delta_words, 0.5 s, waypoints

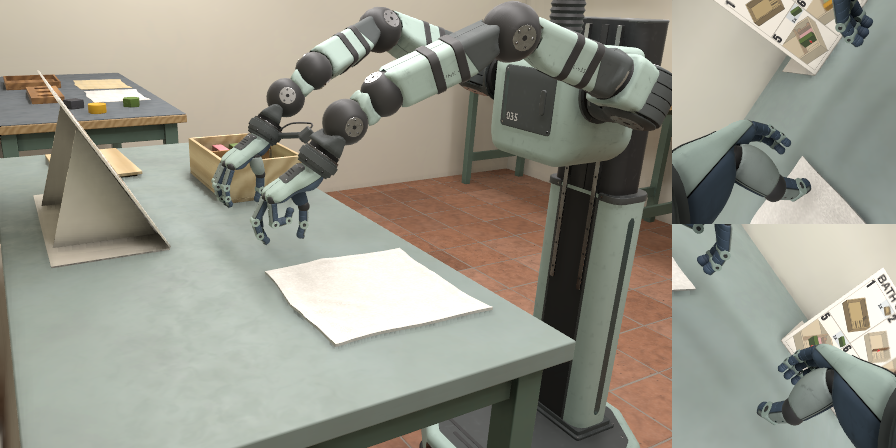R -163 356 1118, 0 100 0, -84 0 -54, 45, tips 13 11 105, 17 68 105, 3 68 105, -11 68 102. L -77 359 947, 0 100 0, 94 0 35, 46, tips 12 -10 105, 20 -69 105, 5 -68 105, -8 -34 55. Base. Camera 423, 1 34 94, 100 -2 0

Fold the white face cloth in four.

R down 1 near 1 open 1t500500500i500501500m500500500r500500500 L down 1 near 1 tipaway 0 close 1t500499500i500500500m500500500r500500500 B498637501
